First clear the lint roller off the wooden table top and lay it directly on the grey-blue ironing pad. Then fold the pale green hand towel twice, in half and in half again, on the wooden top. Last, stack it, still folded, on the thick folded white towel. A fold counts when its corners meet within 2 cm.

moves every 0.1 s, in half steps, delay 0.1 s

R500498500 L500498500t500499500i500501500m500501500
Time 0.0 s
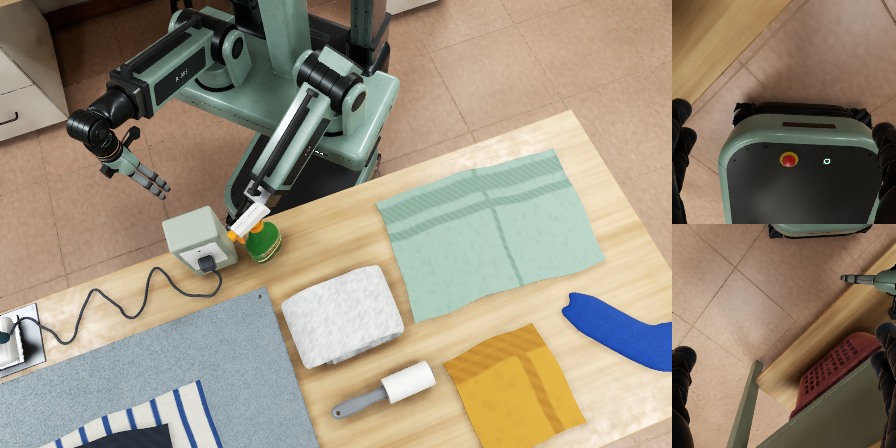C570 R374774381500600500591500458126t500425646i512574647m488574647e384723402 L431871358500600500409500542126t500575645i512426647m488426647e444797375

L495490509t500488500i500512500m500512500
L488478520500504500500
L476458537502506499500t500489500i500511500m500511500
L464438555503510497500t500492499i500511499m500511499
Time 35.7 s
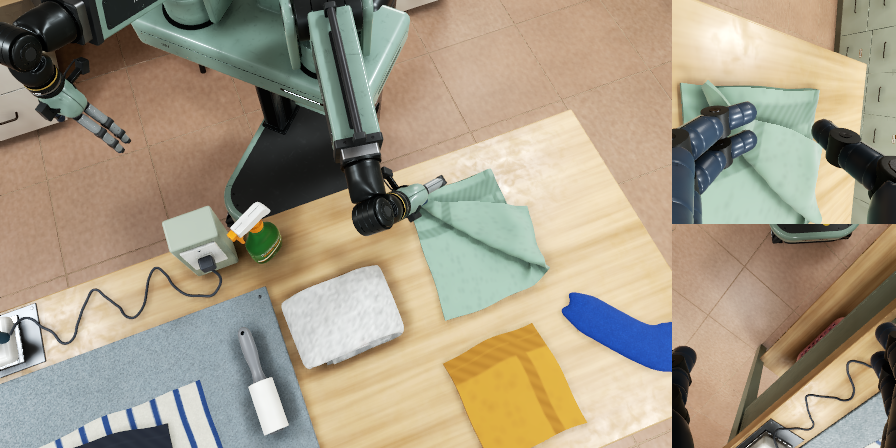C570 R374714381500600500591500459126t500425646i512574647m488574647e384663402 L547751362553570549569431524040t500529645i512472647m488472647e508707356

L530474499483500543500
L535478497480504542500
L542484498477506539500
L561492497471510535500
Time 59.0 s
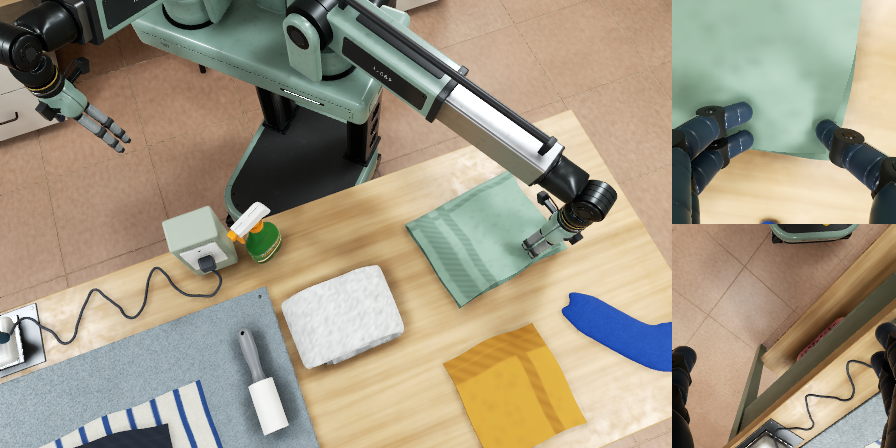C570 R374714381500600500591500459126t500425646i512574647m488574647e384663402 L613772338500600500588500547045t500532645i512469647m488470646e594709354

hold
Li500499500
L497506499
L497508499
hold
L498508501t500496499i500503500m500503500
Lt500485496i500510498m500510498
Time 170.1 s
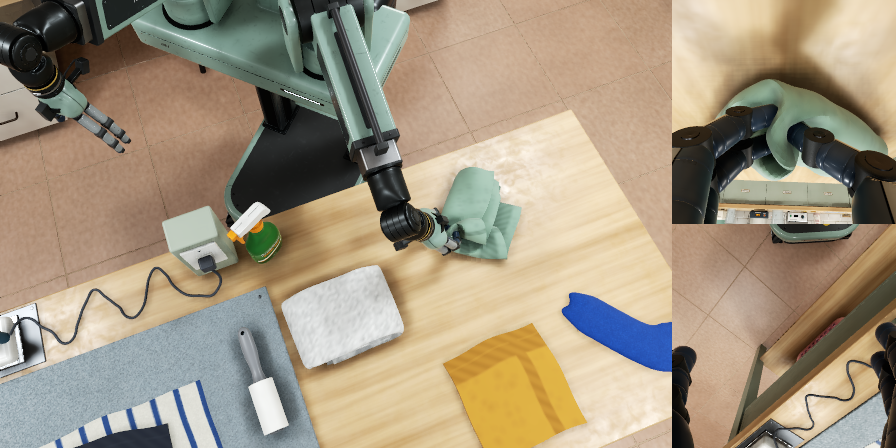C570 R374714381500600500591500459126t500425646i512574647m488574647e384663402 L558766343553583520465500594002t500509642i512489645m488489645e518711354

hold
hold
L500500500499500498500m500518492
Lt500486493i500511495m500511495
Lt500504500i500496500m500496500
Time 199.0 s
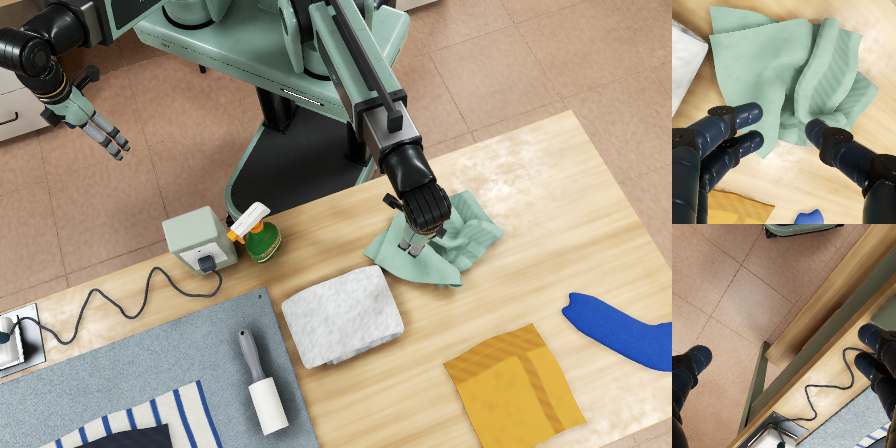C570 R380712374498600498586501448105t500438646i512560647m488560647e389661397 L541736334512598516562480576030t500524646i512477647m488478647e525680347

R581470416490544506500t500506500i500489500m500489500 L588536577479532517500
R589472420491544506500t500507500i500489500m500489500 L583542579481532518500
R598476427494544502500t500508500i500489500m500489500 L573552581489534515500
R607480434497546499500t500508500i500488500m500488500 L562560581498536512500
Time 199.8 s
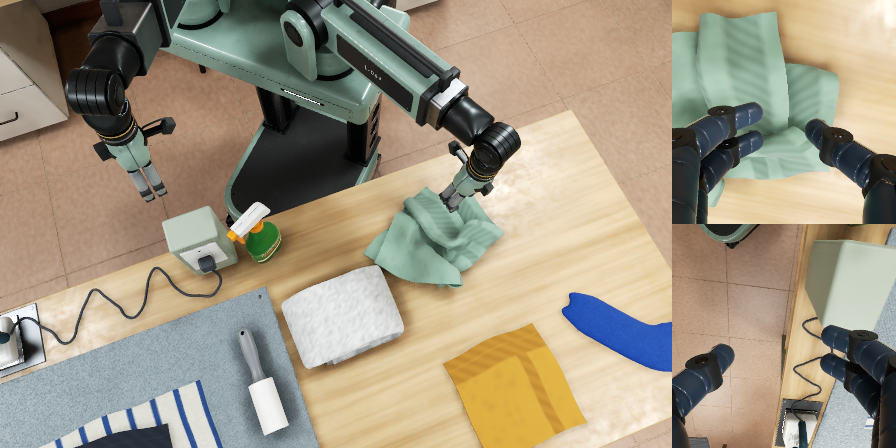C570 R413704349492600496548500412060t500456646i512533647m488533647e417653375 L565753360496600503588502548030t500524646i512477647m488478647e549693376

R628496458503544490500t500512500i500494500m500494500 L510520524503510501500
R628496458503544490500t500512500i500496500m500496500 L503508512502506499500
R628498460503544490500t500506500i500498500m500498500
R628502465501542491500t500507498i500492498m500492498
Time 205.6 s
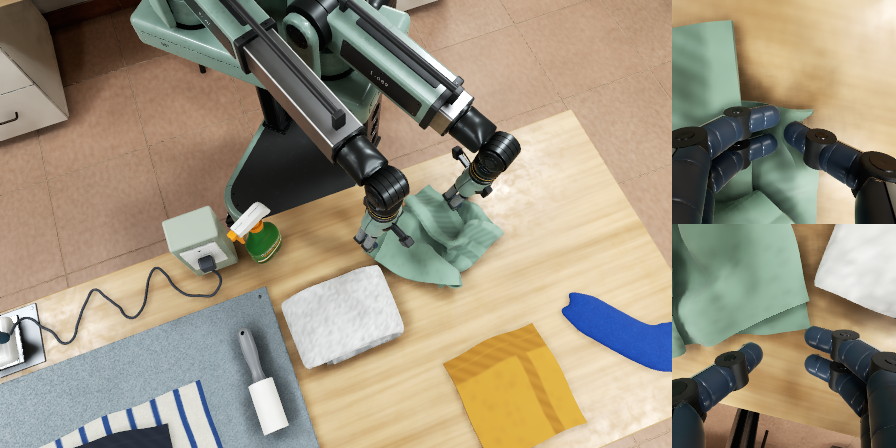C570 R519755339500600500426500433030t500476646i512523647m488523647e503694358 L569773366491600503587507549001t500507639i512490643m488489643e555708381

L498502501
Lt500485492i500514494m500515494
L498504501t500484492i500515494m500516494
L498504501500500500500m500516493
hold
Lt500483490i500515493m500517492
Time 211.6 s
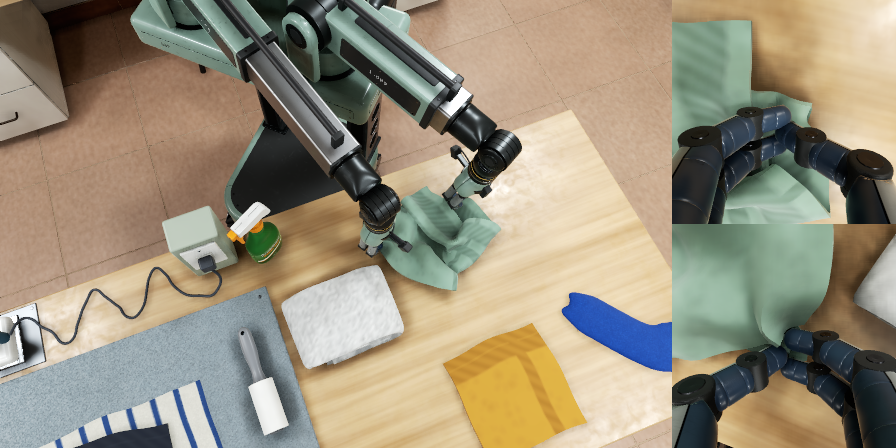C570 R519771341504600505438507422000t500494641i512508644m488504643e501708357 L566767364490599502587508549000t500509643i512492645m488491645e554703379

R503452497506500498500m500498499 L517464500t500509500m500490500
R505454496505500496500i500493498m500498499 L517464500t500501500m500497500
R501464497t500506498m500497499 L515464500t500499500
R499476498503500497500 L513468501t500499500
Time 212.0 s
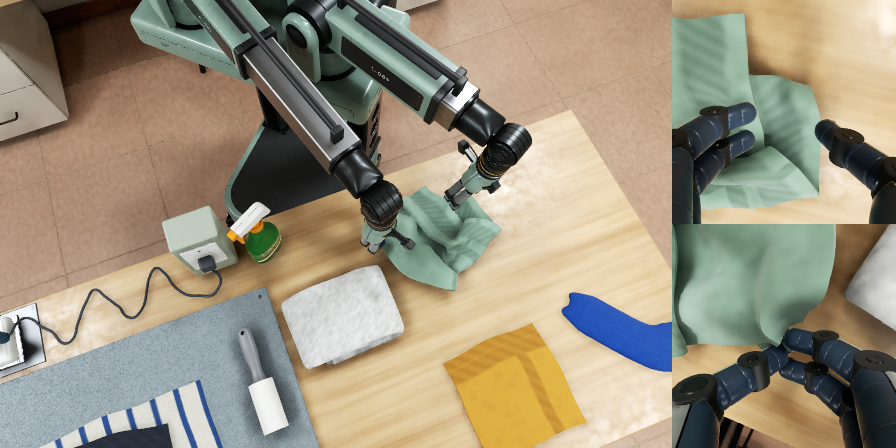C570 R520763340505600507438509422000t500494642i512509645m488503643e501701356 L569761364490599502587508549043t500531645i512472646m488471647e556699379

Ri500492497 L509474501
Rt500507497m500497499 L504484500
Ri500491497
hold
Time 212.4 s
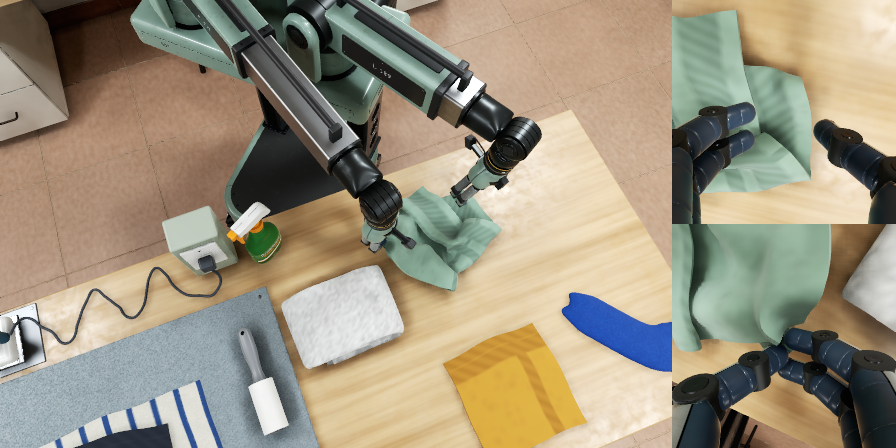C570 R520761340507599509438511422000t500494642i512509645m488502643e501699355 L571757364490599502587508549042t500531645i512472646m488471647e558696378

Rt500507497 L498498501
Rm500497499
Rt500508497i500491496
hold
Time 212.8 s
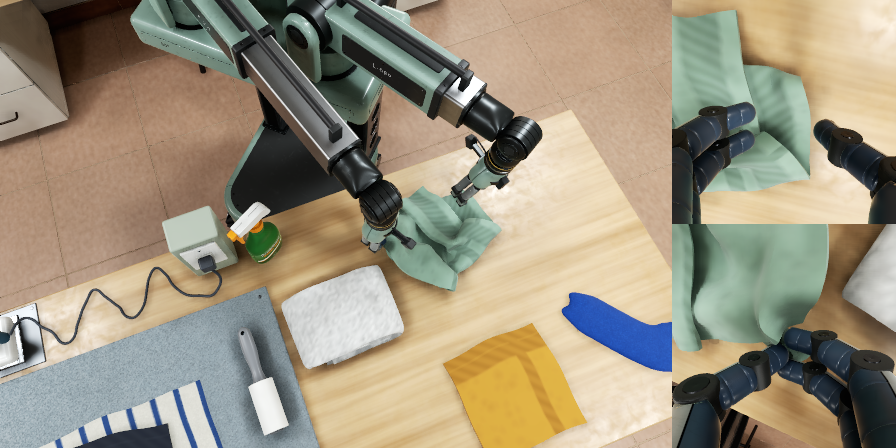C570 R520761340507599509438511422000t500495643i512508646m488502643e501699355 L572757364490599502587508549042t500531645i512472646m488471647e558695379

hold
Rt500508496i500490496m500496498
L497500499
L494508500499496498500t500495499i500503500m500504499
L491520499498490494500t500497500i500502500m500503500
L487534499494484491500t500493499i500505500m500506499
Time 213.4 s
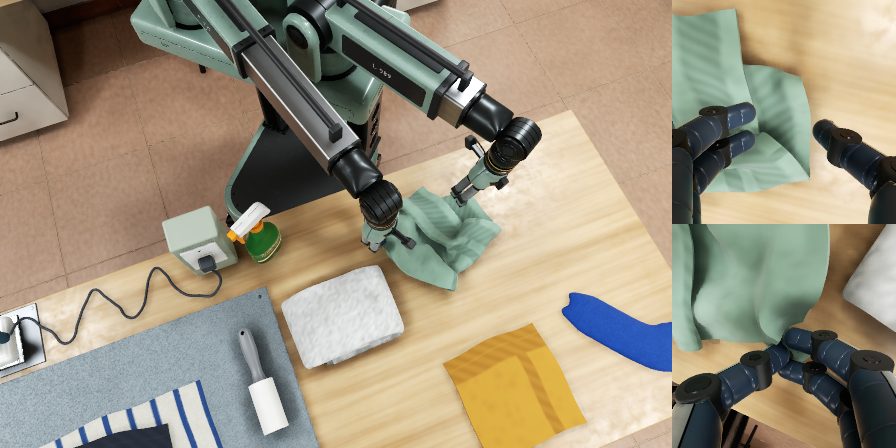C570 R520761340507599509438511422000t500495643i512509646m488502644e501699355 L571758364490599502586508550039t500529645i512472646m488472646e558696379

L484544498494482490500t500501500i500499500m500500501
L484550498494482491500t500501500i500500501m500500501
L487552499497486493500t500502501m500499501
L491548499
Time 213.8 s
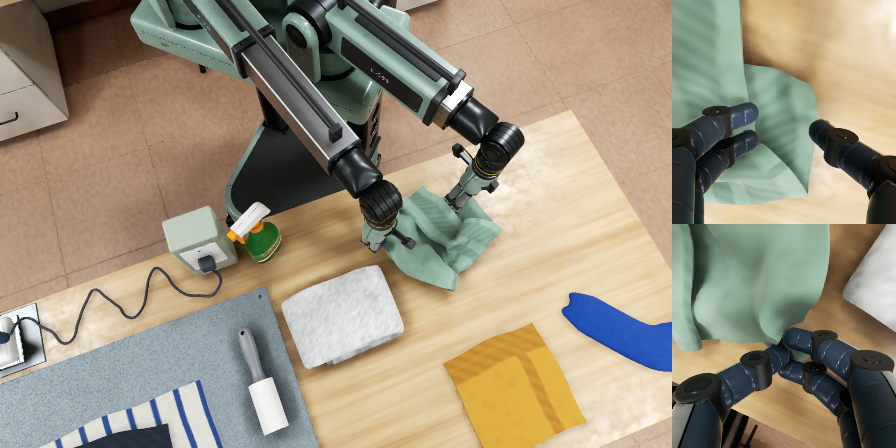C570 R520761340507599509438511422000t500495643i512509646m488502644e501699355 L569766363495600498581505559037t500527645i512473647m488473647e554701381

L496540500
L498526501m500500499
L498512501
hold
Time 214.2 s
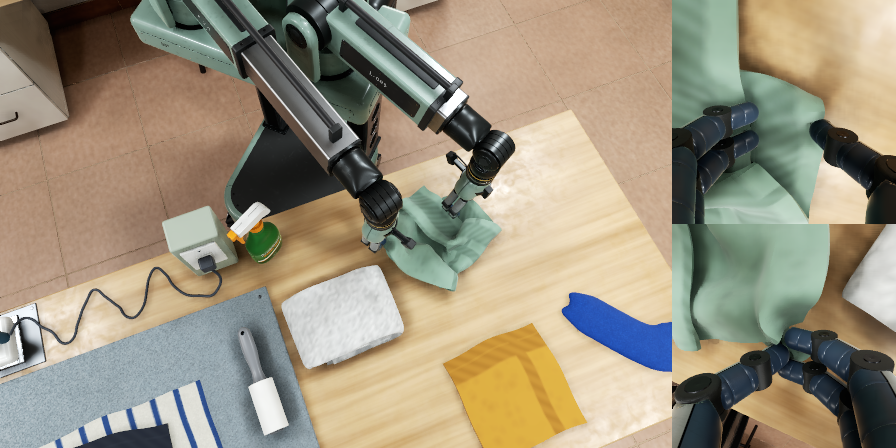C570 R520761340507599509438511422000t500495643i512509646m488502644e501699355 L569772363497600498580504561037t500528646i512474647m488474647e552707381

L498500501499500498500
Li500500499
hold
hold
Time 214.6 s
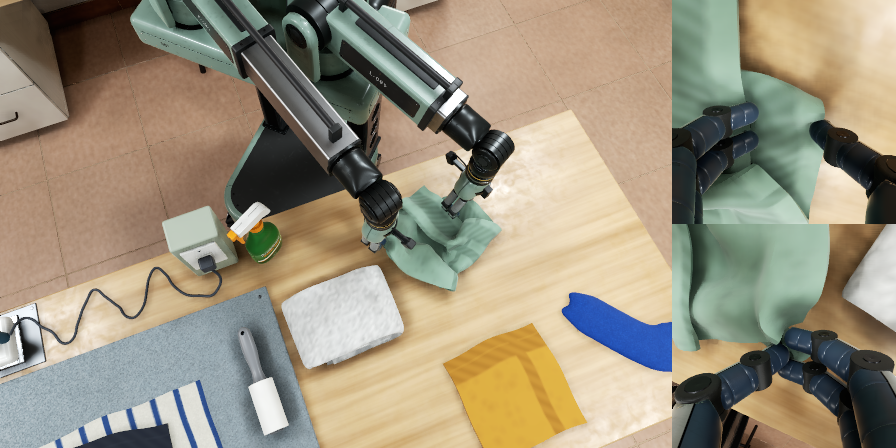C570 R520761340507599509438511422000t500495643i512509646m488502644e501699355 L569773363497600497579504561037t500528646i512474646m488473646e552707381

L497502499
L497504499
L498506501i500500501m500500501
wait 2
Lt500500499
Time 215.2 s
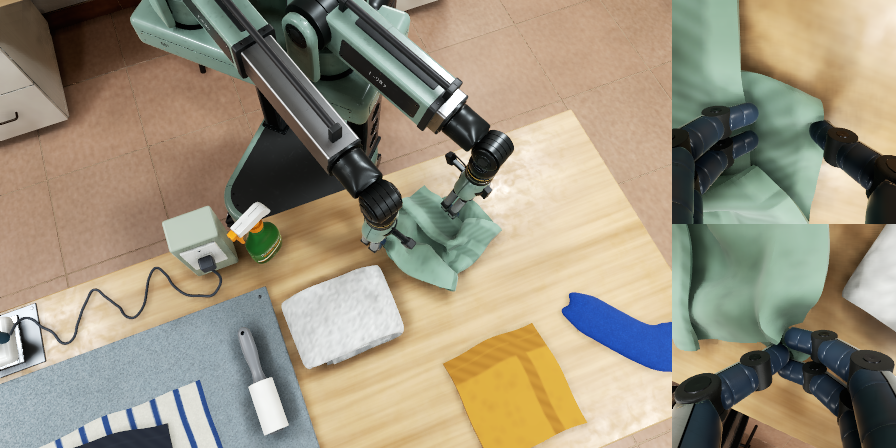C570 R520761340507599509438511422000t500495643i512509646m488502644e501699355 L569773363497600497580504560037t500527646i512474646m488473647e552708381

hold
Li500499501
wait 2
L498506501500500500500t500501501m500499500
L498508501498500505500
L500508500496500506500
Li500498501
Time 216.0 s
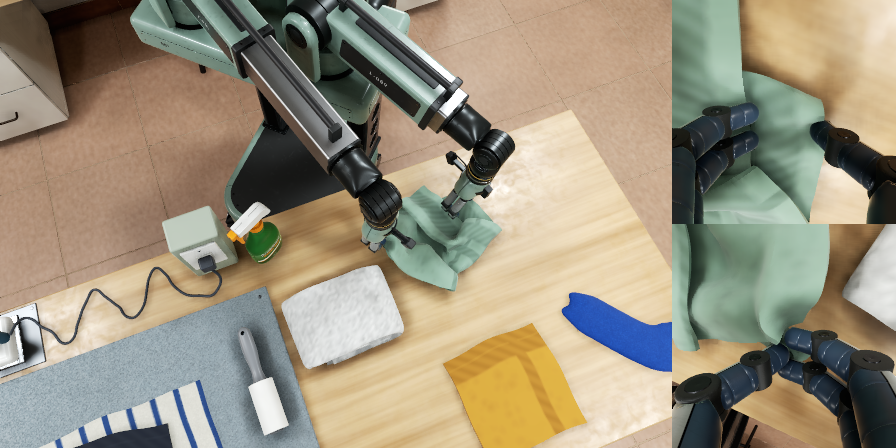C570 R520761340507599509438511422000t500495643i512509646m488502644e501699355 L569773363495600496579506561037t500528645i512474646m488474647e553708382

Lt500501501i500498502
hold
L495506498t500498500i500502500m500502500
Lt500492498i500507498m500507498
L491506495499500503500t500487496i500511497m500511497
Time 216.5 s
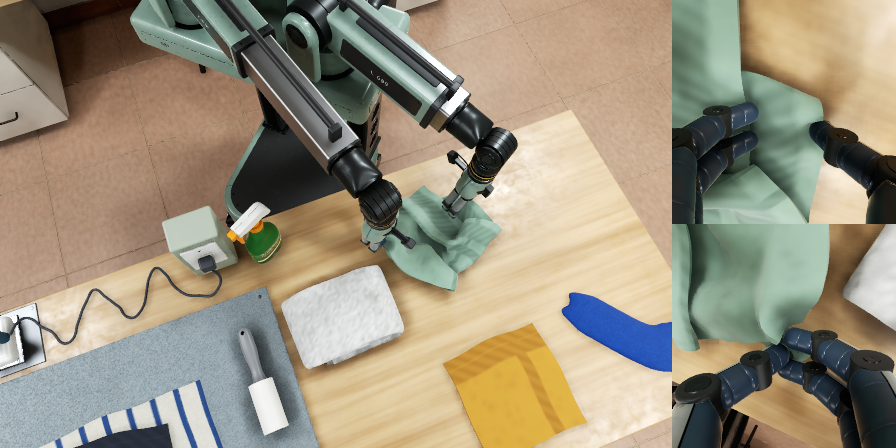C570 R520761340507599509438511422000t500495643i512509646m488502644e501699355 L569773363494600495579508560036t500527645i512474647m488474647e554708382

L491506495t500486496i500511497m500511497
L491504495497500503500i500509498m500509498
L492504497497500503500t500493498i500508498m500506499
L494504496497500503500t500495499i500508499m500505500
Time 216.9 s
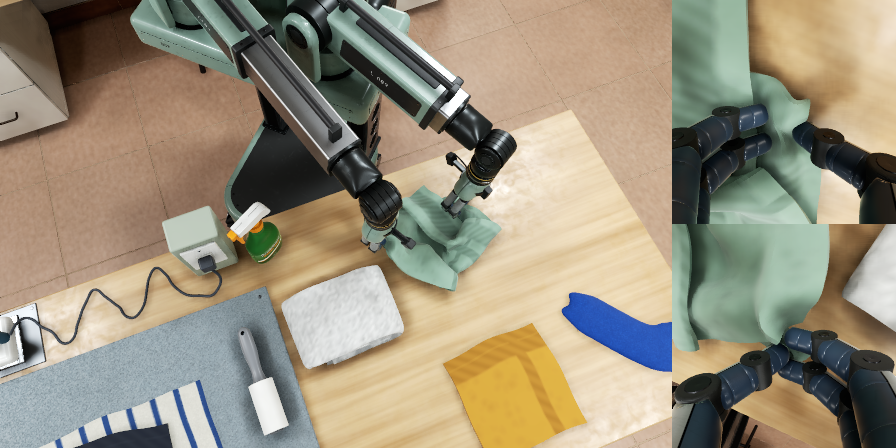C570 R520761340507599509438511422000t500495643i512509646m488502644e501699355 L568774362492600494579510560014t500514642i512482644m488485644e553708382

L492504497497500503500t500495499m500504500
L494506496497500503500t500495499i500507500m500504500
Lt500494499
L495506498i500507499m500503499
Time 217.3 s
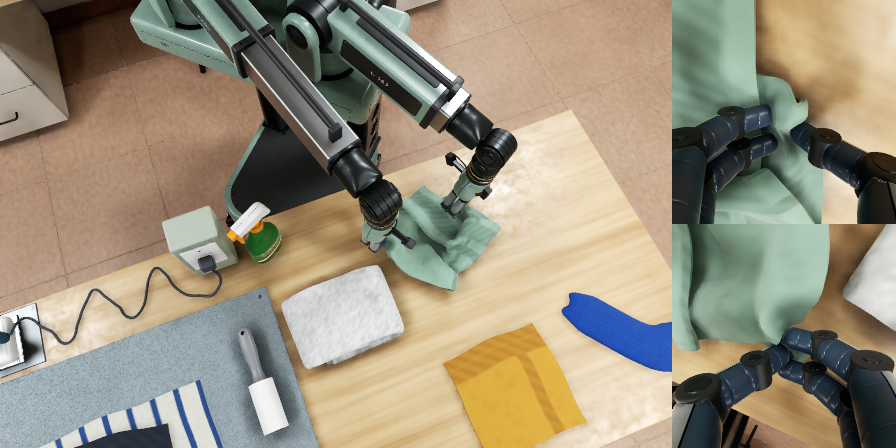C570 R520761340507599509438511422000t500495643i512509646m488502644e501699355 L567774362490599492579513560009t500513642i512485644m488489644e554709382

Lt500493498m500503499
Li500507499m500504499
Lt500493498
Li500507499
hold
R499498498 L497504499i500508498
R502492499500502500500 L497492497t500492497m500504499
R502486499499504498500 L494476496501502497500
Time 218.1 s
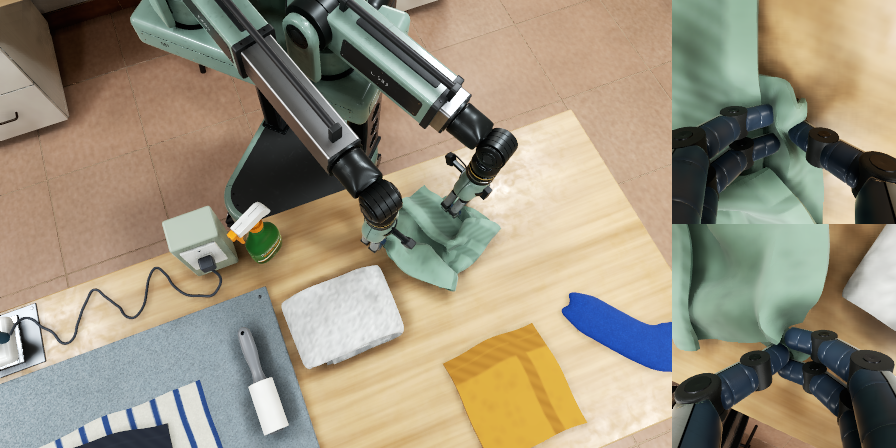C570 R520761340507599509438511422000t500495643i512509646m488502644e501699355 L567774362490599492579513560006t500512643i512486644m488490644e554709382

R502480499500508496500 L493458494
R502476499500510494500 L493444494503502497500i500507498m500504499
R501474497500510494500 L495438493503502497500t500493498i500507498
R504472499500510494500 L495436493505502496500
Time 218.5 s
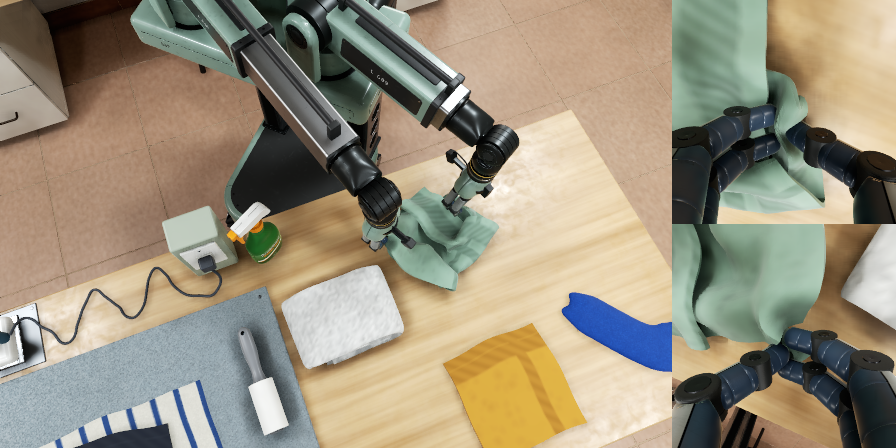C570 R521758340509599508435512425000t500495643i512509646m488502644e500697355 L566767361491599493579511560003t500510642i512488645m488491644e553704382

R504470499500510494500 L495436493i500507498m500505499
R504466499500510494500 L495436493503502497500t500492497i500508498
R503460497498508494500 L497436493500502496500m500506498
R503452497497510493500 L500432494500502494500i500509497m500506498
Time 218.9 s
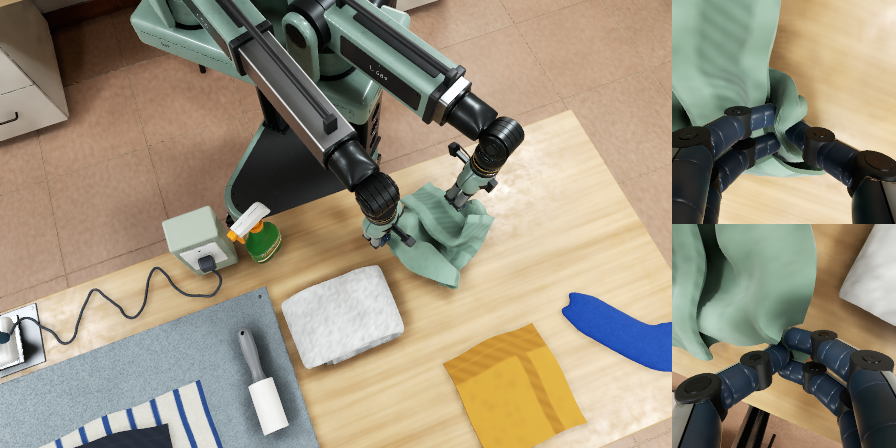C570 R522753339513599507431514429000t500495643i512508646m488502644e499693355 L566756359493600495580509559003t500510643i512488645m488491645e552696380

R505436496492512490500 L503422490497502493500t500491496m500507498
R505420496487516488500 L506410489496502491500i500509497
R507406495482518486500 L506400489494502490500
R508400493482518486500 L508396488493502488500
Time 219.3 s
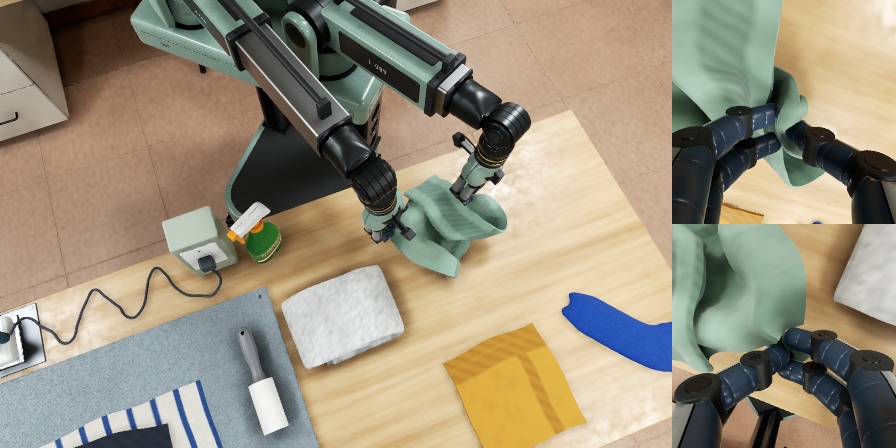C570 R523742338519598501426515434000t500495643i512508646m488502644e497685357 L567743358498600494581506558002t500510643i512489646m488491645e550686379

R508396493482518486500 L508394488493502488500t500490496i500509497
R508394493482518486500 L508394488494502490500
R506394493482518486500 L508394488494502490500
R506394493483518485500 L508394488492502490500i500510496m500507497
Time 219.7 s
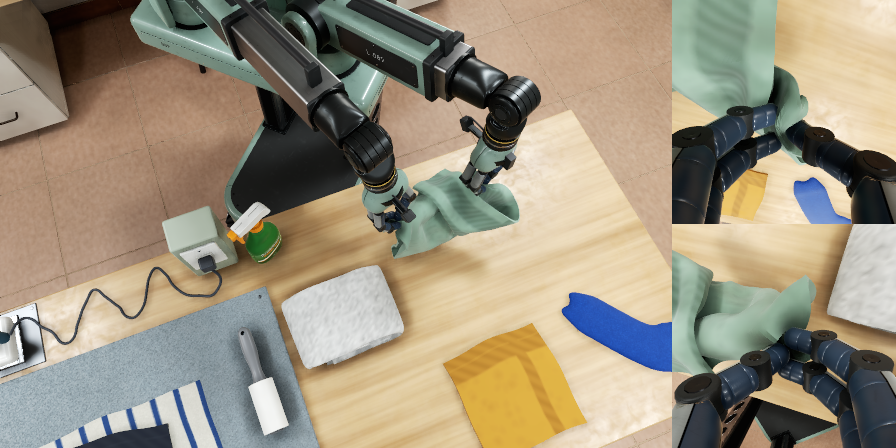C570 R525724337526596488421514441000t500495643i512508646m488502644e494672363 L569725356504599489582503557002t500510644i512489646m488491645e549673379

R507394495484516487500 L507394491491502488500
R506394498485516489500 L508394493489502489500
R504394500487514490500 L507394495487502490500
R504394500489512494500 L505394496487502490500
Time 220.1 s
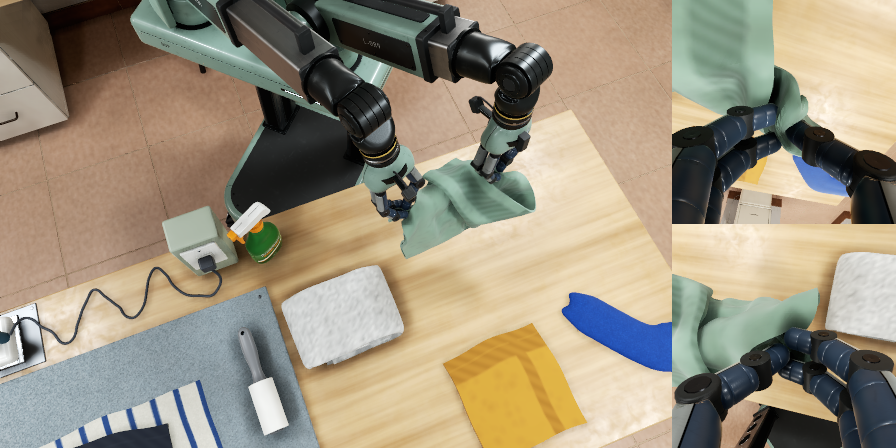C570 R527706336531592476416515447000t500495643i512508646m488502644e493658369 L571707354510598484583501556002t500510644i512489646m488491645e548659379

R504394500491512495500 L504392499485502489500
R503394503491512495500 L504392499485502489500
R503392503491512495500 L504392500485502489500
R501392504491510495500 L504394500486502491500
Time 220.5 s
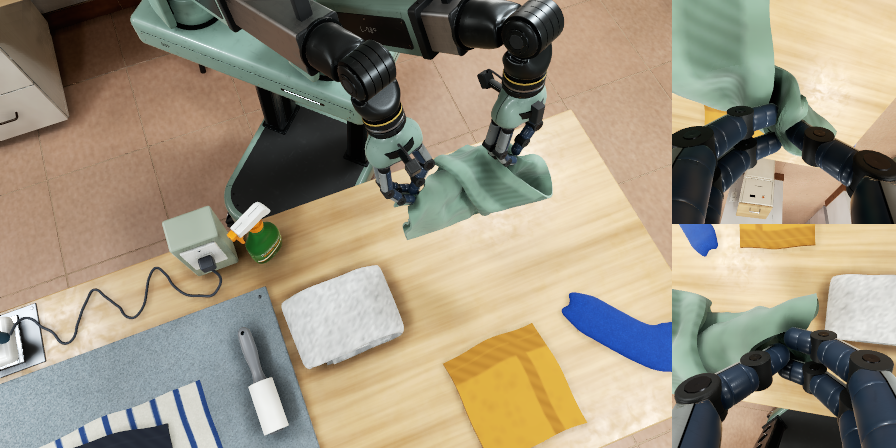C570 R528688336533589469413515453000t500495643i512508646m488502644e493645373 L572689353516596475584500555002t500510644i512489646m488491645e547646382

R501396504491510495500 L503398501486502491500
R501404504491510495500 L502404499486502491500
R501422504494508496500 L502420499488502492500
R501440502495506498500 L500440500491502495500
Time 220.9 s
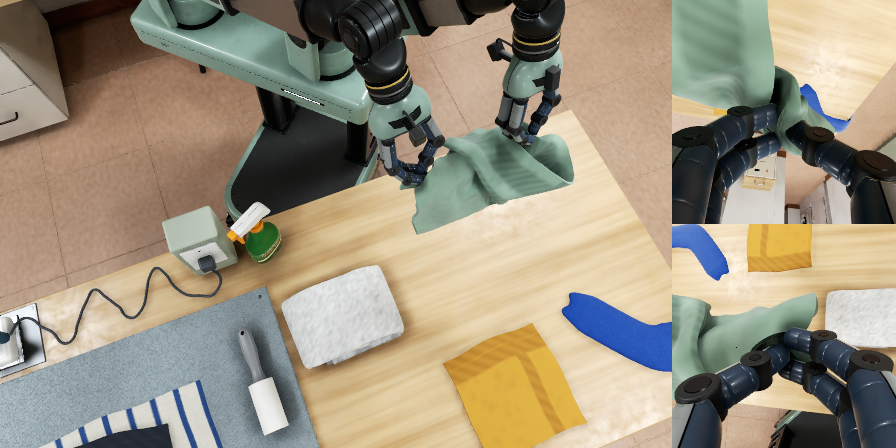C570 R529671336533587462411515457000t500495643i512508646m488502644e494631376 L573672353521592467584500554002t500510644i512489646m488492645e546633386

R500464500 L500464500
R497482499
L497494499499500498500
hold
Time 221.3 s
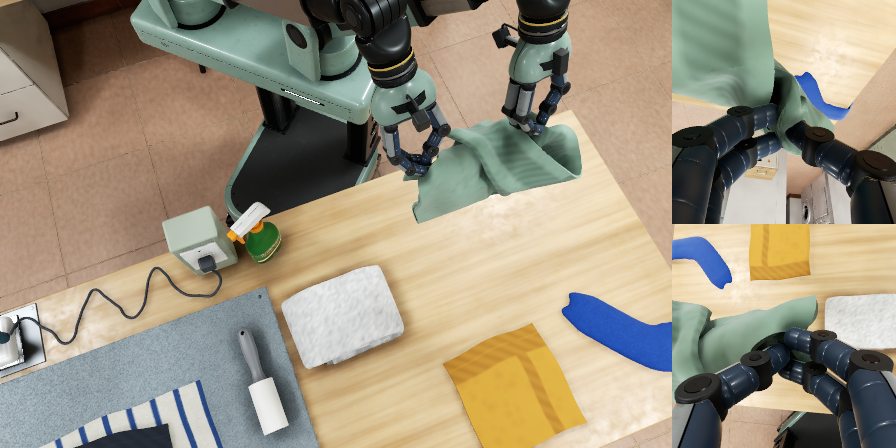C570 R529665337533586460410515459000t500495643i512508646m488502644e495625377 L574666353522591465585500553002t500510644i512489646m488492645e546627387

hold
hold
hold
hold
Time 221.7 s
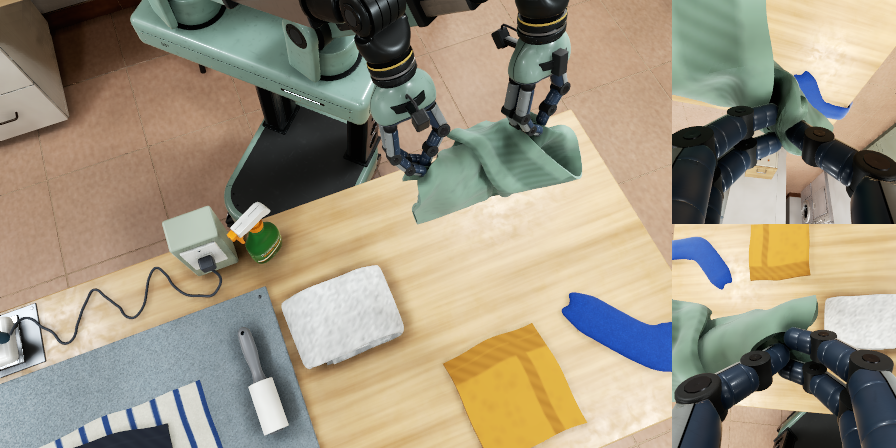C570 R529665336533586460410515459000t500495643i512508646m488502644e495625377 L574666353523591464585500553002t500510644i512489646m488492645e546627387

L496498500
hold
hold
hold
hold
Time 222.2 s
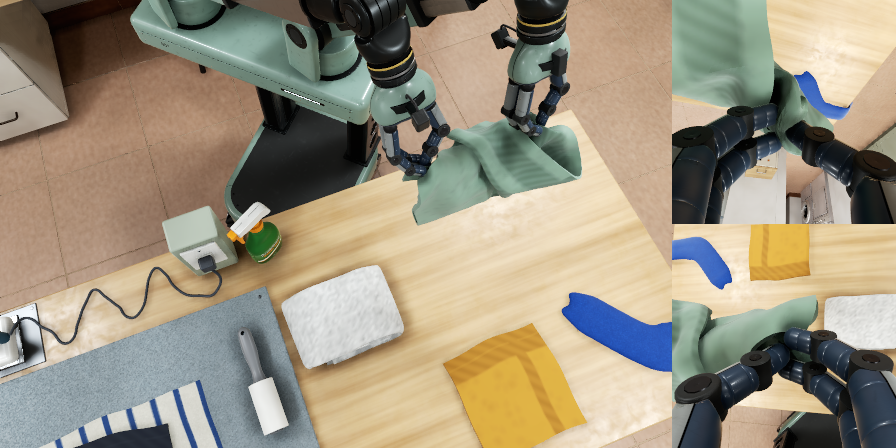C570 R529665336533586460410515459000t500495643i512508646m488502644e495625377 L574666353523591464585500553002t500510644i512489646m488492645e546627387

R498506501502500495500 L496496500501500497500
R501516502505500490500 L494494500502500493500
R503528503506500483500 L493492498504500488500
R503538503508500477500 L491490499505500485500
R506544504509500473500 L493490498507500484500
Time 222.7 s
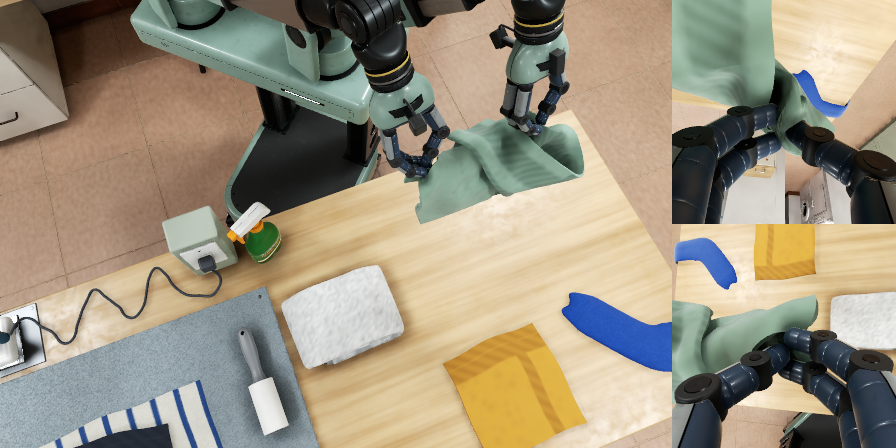C570 R530667337537585462411520459000t500495643i512508646m488502644e493627377 L573665353525590465585497553002t500510644i512489646m488492645e544627387

R506546504511500472500 L493490498507500484500
R506544504511500472500 L493490498506500483500t500489495
R506546504511500472500 L491490499506500483500m500507497
R506544504511500472500 L491490499506500483500
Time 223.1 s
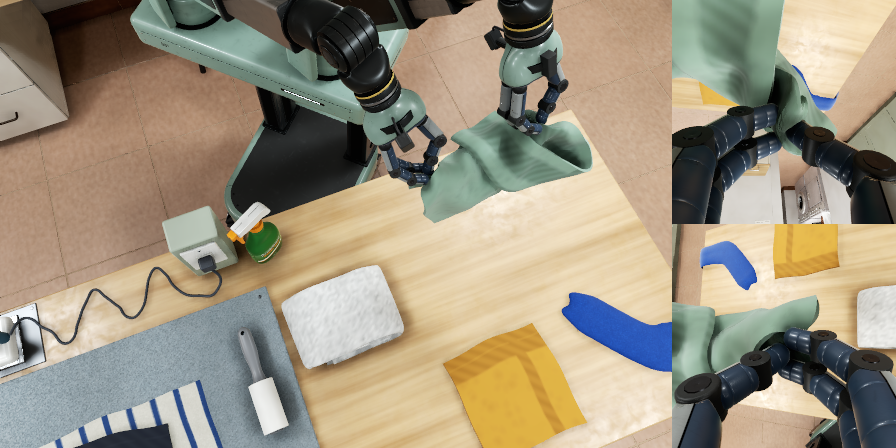C570 R532675337550580467415536461000t500495643i512508646m488502644e487637376 L573664353534589469584487553002t500510644i512490646m488492645e539627385

R508546503511500472500 L490490497506500483500
R510544505511500472500 L490492497506500483500
R513544506510500470500 L490492497506500483500
R514542507510500470500 L488494498506500483500
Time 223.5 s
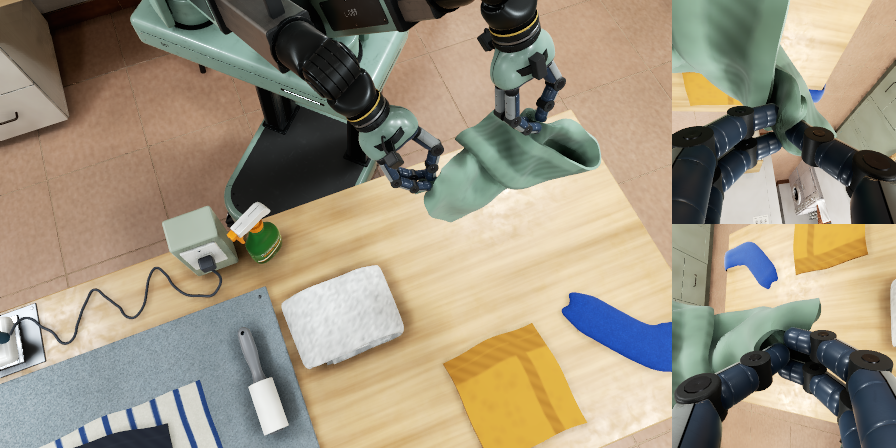C570 R534683338562573471422552463000t500495643i512508646m488502644e482648375 L572663353543586472582477552002t500510644i512490646m488492645e534628383

R518540508511500472500 L488494496506500483500
R521540511511500472500 L488494496506500483500
R523538510511500472500 L488496496508500482500
R526538511511500472500 L486496497508500482500
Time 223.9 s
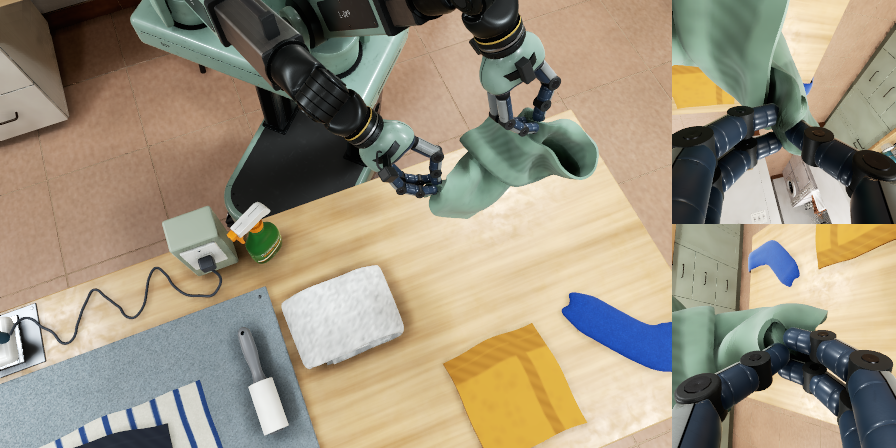C570 R538690340573563475432566467000t500495643i512508646m488502644e479659374 L571662352551582475579466551002t500510644i512490646m488492645e529630382

R528536511511500472500 L485496495507500480500
R529536512511500472500 L485496495507500480500
R529536512511500472500 L485496495507500480500
R529536512511500472500 L485496495506500483500
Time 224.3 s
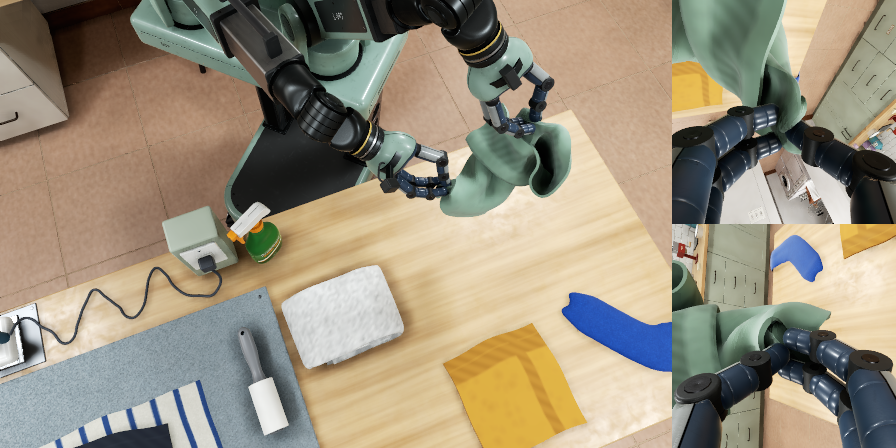C570 R543697342583552479444578472000t500495643i512508646m488502644e479670375 L569662352560577478575456550001t500510644i512490646m488492645e523632380

R528534511509500473500 L486496497506500483500
R523528510508500477500 L488496498505500485500
R518522508506500483500 L490496497504500488500
R510512505505500490500 L493496498
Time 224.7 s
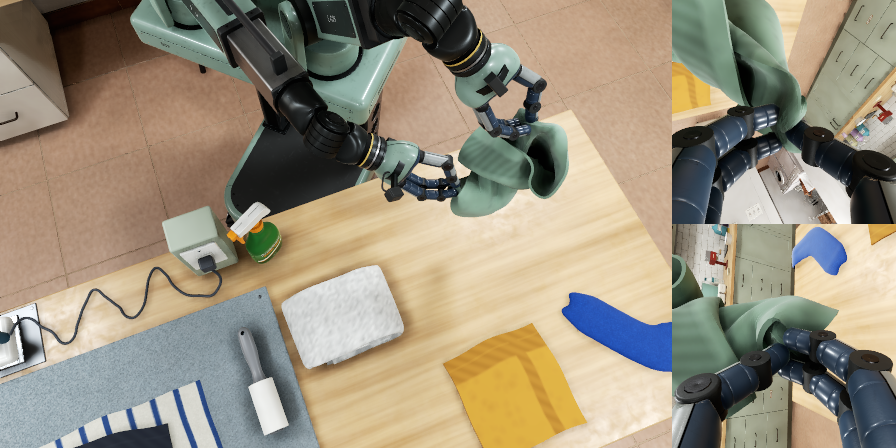C570 R548703344590539482457587476000t500495643i512508646m488502644e479681375 L567661351568571481570446548001t500510644i512490646m488492645e518635379

R503506503
hold
hold
hold
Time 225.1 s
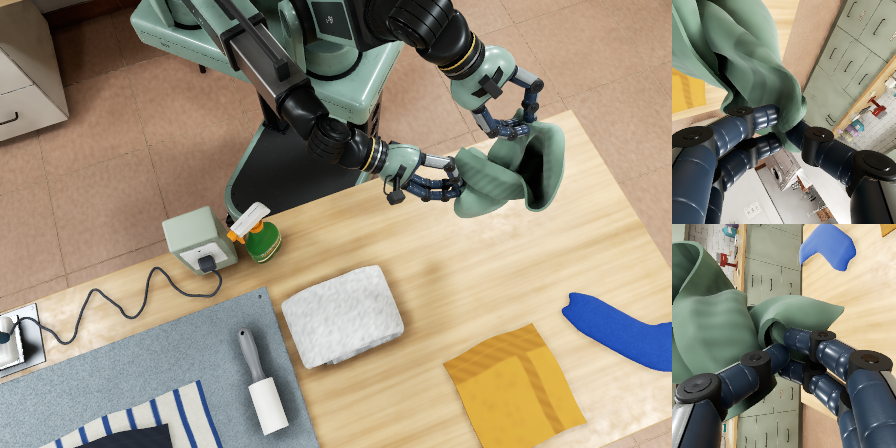C570 R550704344592536482461589478000t500495643i512508646m488502644e480684376 L567661351570569482568444547001t500510644i512490645m488492645e517636378

hold
hold
hold
hold
